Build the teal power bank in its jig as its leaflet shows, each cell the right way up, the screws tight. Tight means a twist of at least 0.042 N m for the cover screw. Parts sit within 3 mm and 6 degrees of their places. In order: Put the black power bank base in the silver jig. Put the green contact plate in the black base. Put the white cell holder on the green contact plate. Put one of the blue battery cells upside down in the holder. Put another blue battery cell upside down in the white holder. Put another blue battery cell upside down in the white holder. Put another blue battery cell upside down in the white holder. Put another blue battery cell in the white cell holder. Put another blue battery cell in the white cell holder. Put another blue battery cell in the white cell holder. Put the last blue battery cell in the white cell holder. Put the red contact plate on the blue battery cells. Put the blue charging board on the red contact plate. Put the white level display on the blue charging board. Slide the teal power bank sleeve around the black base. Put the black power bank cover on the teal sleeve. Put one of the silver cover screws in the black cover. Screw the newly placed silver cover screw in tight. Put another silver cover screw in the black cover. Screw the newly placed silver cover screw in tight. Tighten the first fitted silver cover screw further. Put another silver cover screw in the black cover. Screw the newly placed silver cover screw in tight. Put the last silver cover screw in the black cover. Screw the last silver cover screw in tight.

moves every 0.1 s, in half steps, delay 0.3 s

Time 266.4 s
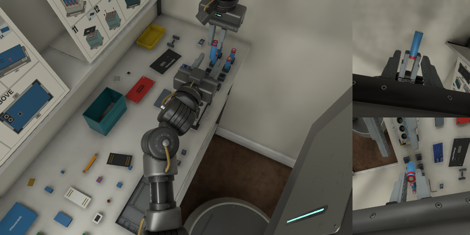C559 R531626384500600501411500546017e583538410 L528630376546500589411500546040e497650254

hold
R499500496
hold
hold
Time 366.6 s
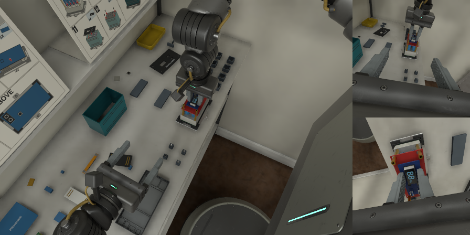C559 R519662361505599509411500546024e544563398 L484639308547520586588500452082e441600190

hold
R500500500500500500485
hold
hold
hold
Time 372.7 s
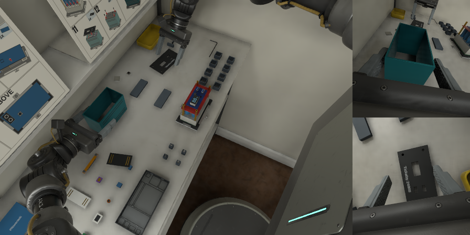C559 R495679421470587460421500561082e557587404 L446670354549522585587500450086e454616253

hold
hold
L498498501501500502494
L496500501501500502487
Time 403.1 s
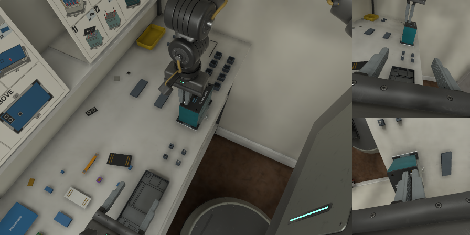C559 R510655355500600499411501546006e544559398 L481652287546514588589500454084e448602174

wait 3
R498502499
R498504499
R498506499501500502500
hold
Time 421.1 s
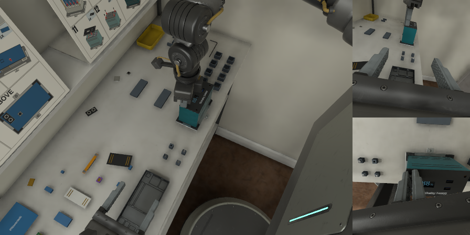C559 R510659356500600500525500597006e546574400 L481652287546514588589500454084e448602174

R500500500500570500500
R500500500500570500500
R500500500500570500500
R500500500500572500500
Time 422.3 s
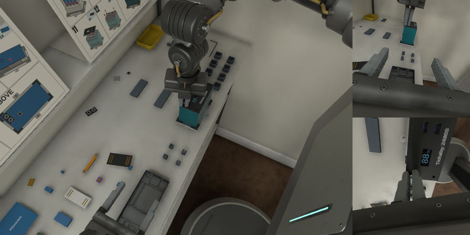C559 R510659356500600501598500480006e547578400 L481652287546514588589500454084e448602174

hold
R500500500500500500514e500492500
R500500500500500500507
hold
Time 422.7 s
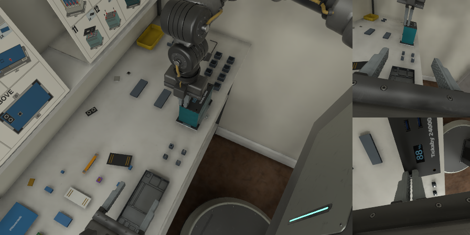C559 R510659356500600501589500454006e547578400 L481652287546514588589500454084e448602174

hold
hold
hold
hold
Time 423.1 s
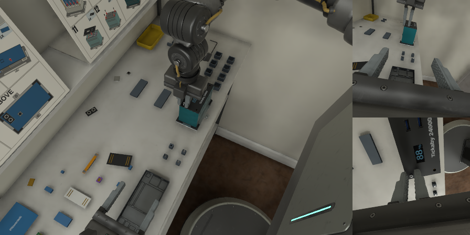C559 R509659356500600500589500454013e546577399 L481652287546513588589500454084e448601174

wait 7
R500500500500500500496
hold
hold
R502498499500500500497
hold
hold
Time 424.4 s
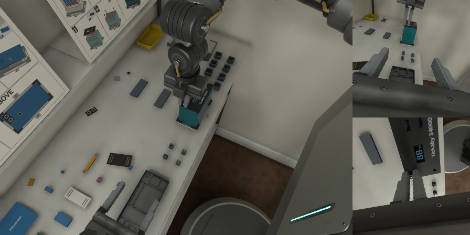C559 R509659356500600501589500454008e546577399 L481652287546514588589500454084e448601174

R500498500
hold
R500498500500500500505
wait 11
R500498500500506500500
R500498500500518500500
R500498500500528500500
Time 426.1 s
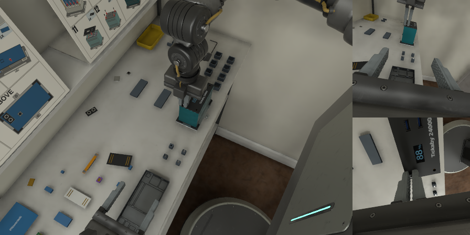C559 R509659356500600500589500454006e546577399 L481652287546514588589500454084e448601174

R500498500500532500500
R500498500500532500500
R502498499500532500500
R502498499500532500500
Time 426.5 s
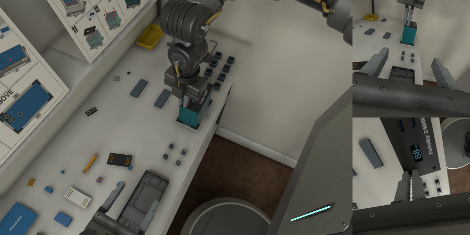C559 R509659356500600500582500442006e546577399 L481652287546514588589500454084e448601174

R500498500500532500500
R500498500500532500500
R500498500501532502500
R502498499501532502500
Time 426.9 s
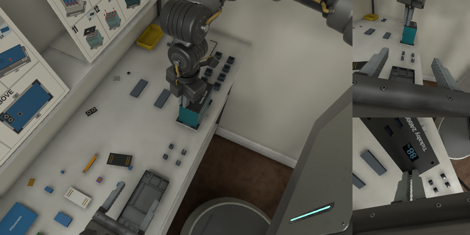C559 R509659356501600500566500425006e547578399 L481652287546514588589500454084e448601174

R502498499500530500500
R500500500500532500500
R500498500500532500500
R500498500500532500500
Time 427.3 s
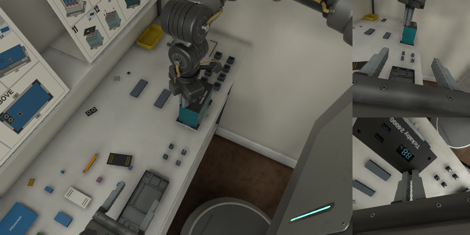C559 R509659356500600500547500412006e547578400 L481652287546514588589500454084e448601174

R500498500500532500500
R500498500500532500500
R500498500500530500500
R500498500500526500500
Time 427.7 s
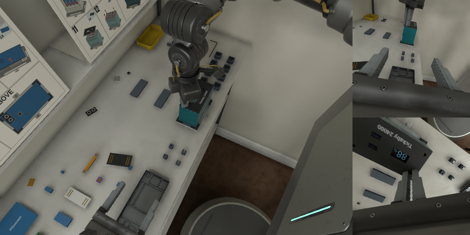C559 R509659356500600500525500403006e547578400 L481652287546514588589500454084e448601174

hold
hold
hold
R500500500500500500515
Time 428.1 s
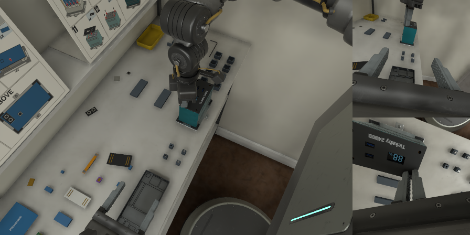C559 R509659356500600500505500400006e547578399 L481652287546514588589500454084e448601174

R500500500500500500507
hold
R502500499500500500495
hold
hold
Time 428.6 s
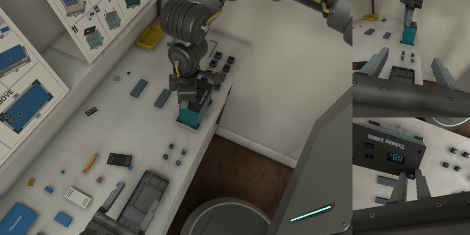C559 R509659356500600500505500400021e547578399 L481652287546514588589500454084e448601174

R500500500
hold
hold
hold
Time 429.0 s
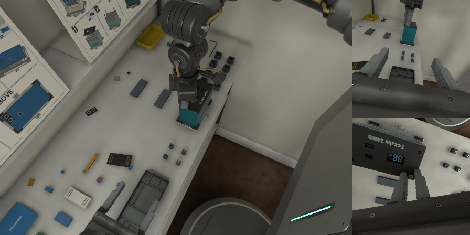C559 R509659356500600500505500400016e547578400 L481652287546514588589500454084e448601174

R500500500500500500503
hold
hold
R500500500500500500495
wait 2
R502498499500488500506
R502498499500464500500
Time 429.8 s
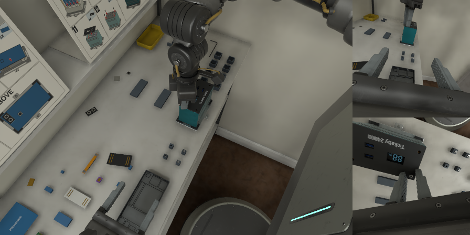C559 R509659356500600500505500400019e547578399 L481652287546514588589500454084e448601174

R500500500500444500500
R500500500500438500500
R500500500500436500500
R501500502500436500500
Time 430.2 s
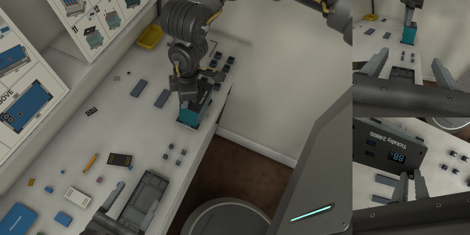C559 R510659356500600500516500401014e547578400 L481652287546514588589500454084e448601174

R501500502500436500500
R502500499500438500500
R502500499500436500500
R500500500500436500500
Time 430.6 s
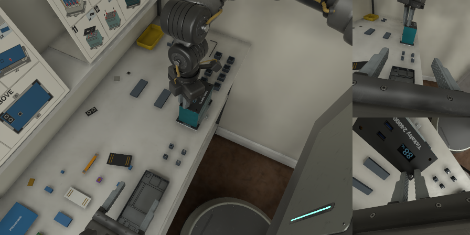C559 R509659356500600500559500419014e547577400 L481652287546514588589500454084e448601174

R500498500500436500500
R500498500500436500500
R500500500500436500500
R500500500500436500500
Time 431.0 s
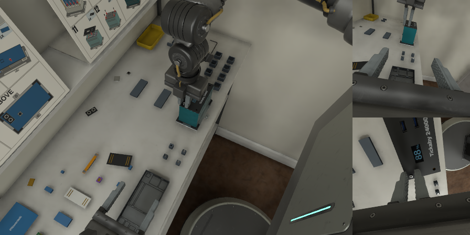C559 R510659356500600500589500454014e547577400 L481652287546514588589500454084e448601174

R499500498500436500500
R499500498500436500500
R500500500500436500500
R501500502500436500500
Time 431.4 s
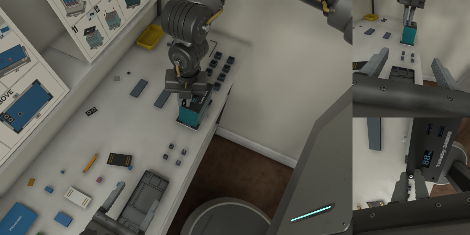C559 R510659356500600500600500493014e547576400 L481652287546514588589500454084e448601174

R501500502500438500500
R500500500500438500500
R500500500500436500500
R499500498500436500500
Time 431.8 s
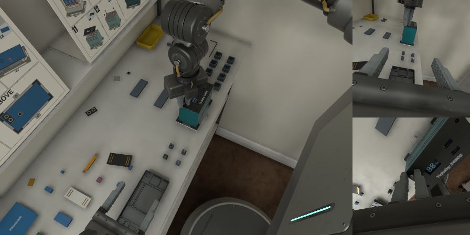C559 R509659356500600500590500544014e546575400 L481652287546514588589500454084e448601174

R500500500500436500500
R502498499500436500500
R502498499500436500500
R500500500500436500500
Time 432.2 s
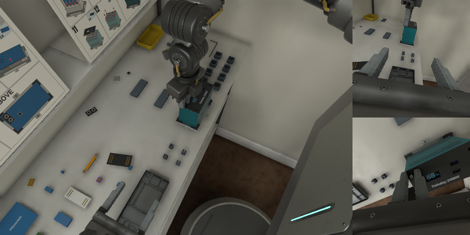C559 R509659356500600500561500579014e546575400 L481652287546514588589500454084e448601174

R498500501500436500500
R498500501500448500500
R500500500500472500500
hold
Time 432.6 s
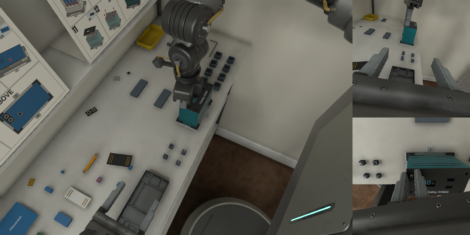C559 R509659356500600500519500598014e546574400 L481652287546514588589500454084e448601174

hold
hold
hold
hold
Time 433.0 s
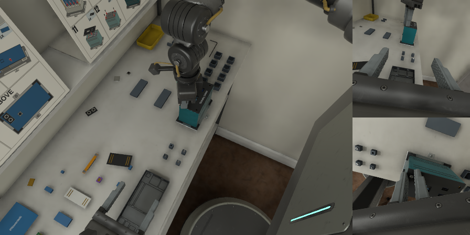C559 R509659356500600500495500600014e546573399 L481652287546514588589500454084e448601174

hold
R502500499500500500496
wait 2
R501500502500500500497
hold
R500500500
hold
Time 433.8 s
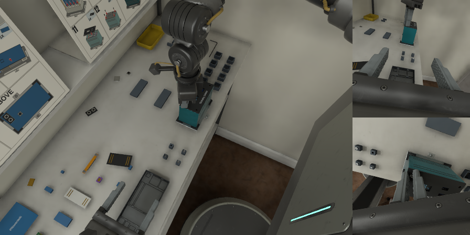C559 R509659355500600500495500600009e546573400 L481652287546514588589500454084e448601174

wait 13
R500500500500514500500
R500500500500542500500
R500500500500566500500
R500500500500576500500
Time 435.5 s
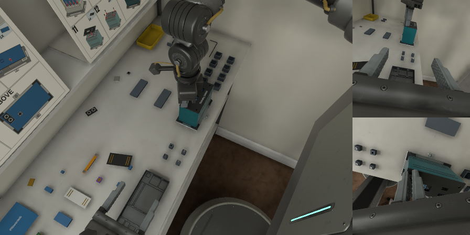C559 R509659356500600500496500600006e546573400 L481652287546514588589500454084e448601174

R500500500500576500500
R500500500500576500500
R500500500500576500500
R500500500500576500500
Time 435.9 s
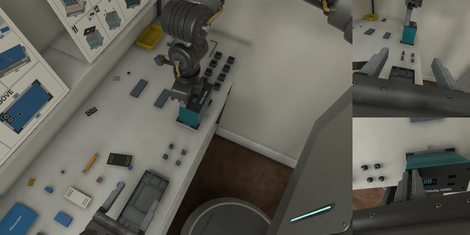C559 R509659356500600500535500594006e546575400 L481652287546514588589500454084e448601174

R500500500501576502500
R500500500501576502500
R500500500500576500500
R500500500500576500500
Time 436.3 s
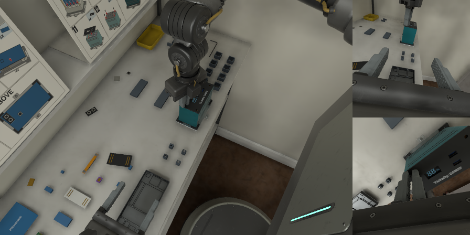C559 R509659356500600500583500556006e547577400 L481652287546514588589500454084e448601174

R500500500500574500500
R500498500500574500500
R500498500500576500500
R500500500500578500500
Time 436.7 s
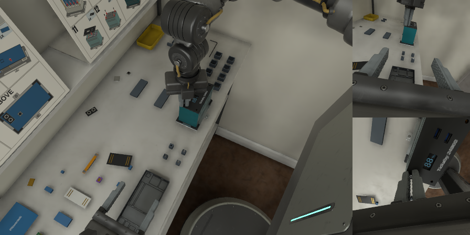C559 R509659356500600501600500504006e547578400 L481652287546514588589500454084e448601174

R500498500500576500500
R500498500500576500500
R500500500500576500500
R500498500500576500500
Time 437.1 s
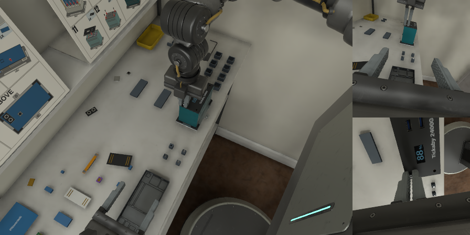C559 R509659356500600500587500451006e547578399 L481652287546514588589500454084e448601174

R500498500500576500500
R500498500500576500500
R500498500500576500500
R500498500500576500500
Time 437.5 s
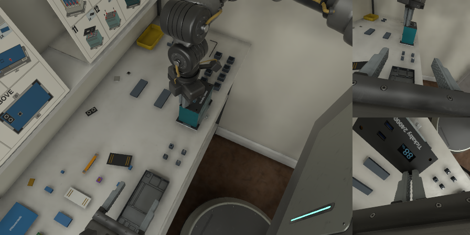C559 R509659356500600500548500412006e547578399 L481652287546514588589500454084e448601174

R500498500500562500500
R500498500500532500500
hold
hold
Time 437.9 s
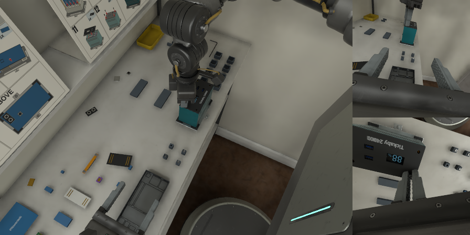C559 R509659356501600500496500400006e547578399 L481652287546514588589500454084e448601174

R500500500500500500514
R500500500500500500507
hold
hold
hold
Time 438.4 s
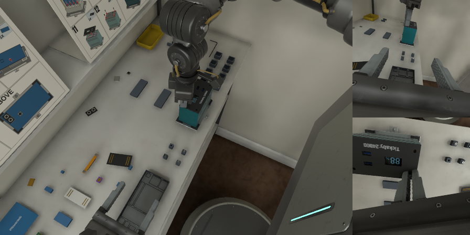C559 R509659356501600500487500401006e547578399 L481652287546514588589500454084e448601174

hold
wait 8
R500500500500488500500
R502500499500464500500
R502500499500444500500
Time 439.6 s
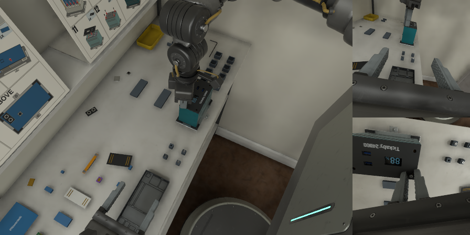C559 R509659356501600500488500401013e547578399 L481652287546514588589500454084e448601174

R500498500500438500500
R500498500500436500500
R500500500500436500500
R500500500500436500500
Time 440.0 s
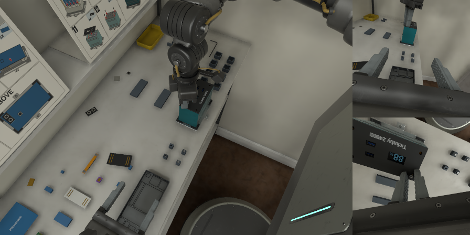C559 R510659356501600500516500401013e547578399 L481652287546514588589500454084e448601174

R500500500500436500500
R500500500500436500500
R500500500500436500500
R502500499500436500500
